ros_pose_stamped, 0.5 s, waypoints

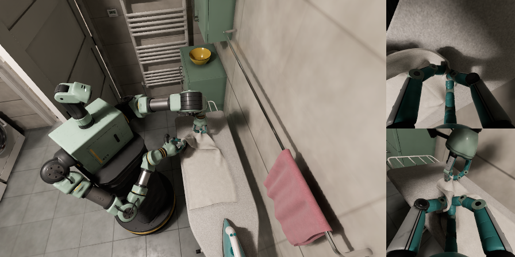R 276 328 991, 17 93 -33, 96 -23 -17, 0, tips 0 -8 144, 6 5 143, -7 6 143. L 299 488 947, 0 0 -100, -46 89 0, 9, tips 0 -2 144, 15 -10 144, -14 -10 145. Camera 746 -144 2005, -38 47 -80, 81 58 -4
right_pose: {position: {x: 0.2757, y: 0.3281, z: 0.9915}, orientation: {x: -0.670, y: -0.467, z: -0.408, w: 0.408}}
right_gripper: {position: 0.0002}
right_thumb: {thumb_x: 0.0000, thumb_y: -0.0075, thumb_z: 0.1437}
right_index: {index_x: 0.0059, index_y: 0.0055, index_z: 0.1426}
right_middle: {middle_x: -0.0065, middle_y: 0.0059, middle_z: 0.1429}
left_pose: {position: {x: 0.2986, y: 0.4879, z: 0.9470}, orientation: {x: 0.235, y: -0.972, z: -0.001, w: 0.001}}
left_gripper: {position: 0.0087}
left_thumb: {thumb_x: 0.0000, thumb_y: -0.0015, thumb_z: 0.1439}
left_index: {index_x: 0.0150, index_y: -0.0105, index_z: 0.1437}
left_middle: {middle_x: -0.0140, middle_y: -0.0099, middle_z: 0.1445}

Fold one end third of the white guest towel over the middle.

right_pose: {position: {x: 0.2569, y: 0.3525, z: 1.0142}, orientation: {x: -0.749, y: -0.431, z: -0.293, w: 0.409}}
right_gripper: {position: 0.0165}
right_thumb: {thumb_x: 0.0000, thumb_y: 0.0120, thumb_z: 0.1312}
right_index: {index_x: -0.0159, index_y: -0.0093, index_z: 0.1238}
right_middle: {middle_x: 0.0163, middle_y: -0.0095, middle_z: 0.1238}
left_pose: {position: {x: 0.3377, y: 0.5175, z: 0.9908}, orientation: {x: 0.112, y: -0.994, z: 0.000, w: 0.002}}
left_gripper: {position: 0.0159}
left_thumb: {thumb_x: 0.0000, thumb_y: -0.0218, thumb_z: 0.1284}
left_index: {index_x: -0.0096, index_y: 0.0055, index_z: 0.1262}
left_middle: {middle_x: 0.0131, middle_y: 0.0077, middle_z: 0.1239}
